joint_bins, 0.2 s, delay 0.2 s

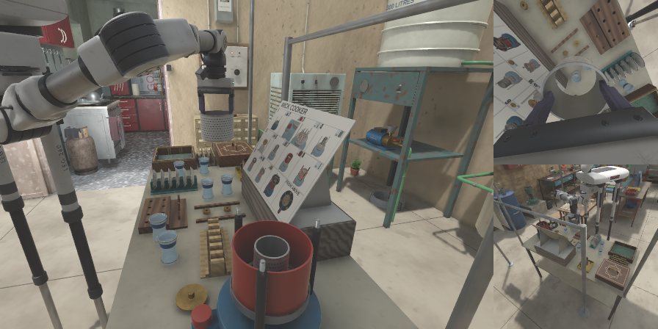R joints 4 113 -82 96 -67 94 -1, 577 372 333, 0 1 -100, -100 -10 -1, 85. Torso joints 688. Base. Camera 885 -407 471, -24 91 -35, 97 26 2

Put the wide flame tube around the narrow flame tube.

150 128 136 129 130 134 115 207 128 128 128 128
